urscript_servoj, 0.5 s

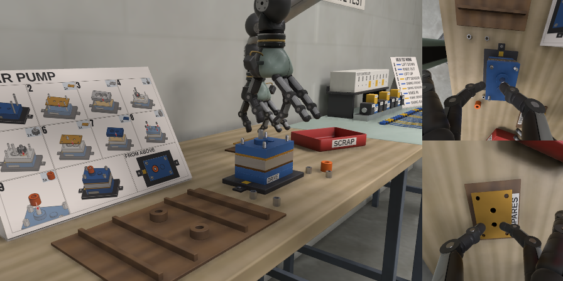R joints 83 19 -124 53 -56 15 -48, 644 -238 69, 0 1 -100, -100 1 0, 24, tips 0 -22 145, 23 103 129, 0 20 147, -23 102 129. L joints 90 14 -111 108 -70 -6 2, 421 32 160, 0 1 -100, 100 0 0, 24, tips 0 22 145, 23 -102 129, 0 -20 146, -23 -103 129. Torso joints 926. Base. Camera -32 738 287, 65 -73 -21, -75 -66 -1
servoj([1.4486, 0.3248, -2.1632, 0.9224, -0.9744, 0.2674, -0.8459]) # right
rq_move(206) # right
set_thumb([0.000, -0.022, 0.145]) # right
set_index([0.023, 0.103, 0.129]) # right
set_middle([0.000, 0.020, 0.147]) # right
set_ring([-0.023, 0.102, 0.129]) # right
servoj([1.5747, 0.2492, -1.9388, 1.8828, -1.2281, -0.1101, 0.0392]) # left
rq_move(207) # left
set_thumb([0.000, 0.022, 0.145]) # left
set_index([0.023, -0.102, 0.129]) # left
set_middle([0.000, -0.020, 0.146]) # left
set_ring([-0.023, -0.103, 0.129]) # left
set_torso([0.926])
set_base([0.000, 0.000, 0.0000])

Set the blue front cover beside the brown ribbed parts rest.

servoj([1.4491, 0.3259, -2.1628, 0.9239, -0.9743, 0.2666, -0.8455]) # right
set_thumb([0.000, -0.023, 0.145]) # right
set_middle([0.000, 0.020, 0.146]) # right
servoj([1.5530, 0.1807, -1.9351, 1.7386, -1.2079, -0.0801, -0.0298]) # left
rq_move(206) # left
set_middle([0.000, -0.020, 0.147]) # left
set_base([0.000, 0.000, -0.0001])
